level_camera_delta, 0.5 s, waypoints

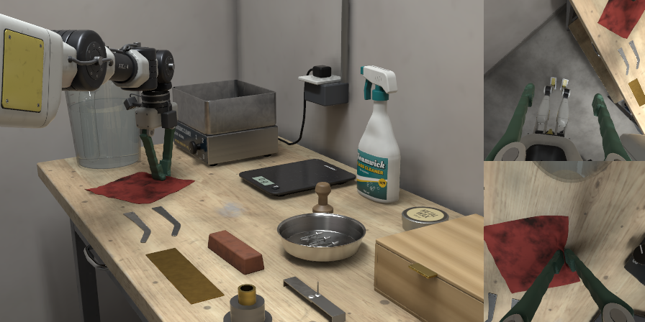R -198 479 1495, 1 100 0, 54 0 84, 2. L -543 184 1217, 0 100 0, 95 0 -31, 124. Camera 1392, -1 29 96, 100 3 0

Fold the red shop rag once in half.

R499496499510499494498 L500500500
